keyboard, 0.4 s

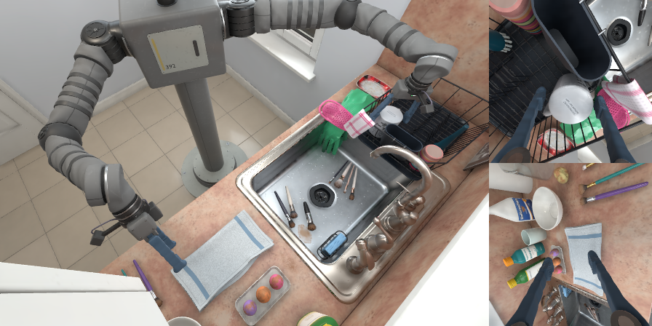R -198 657 82, 39 81 -44, -53 59 61, 74. L 521 727 566, 0 100 1, -100 0 9, 103. Camera 1745, -2 89 46, 100 2 0

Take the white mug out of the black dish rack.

L> f2 x40
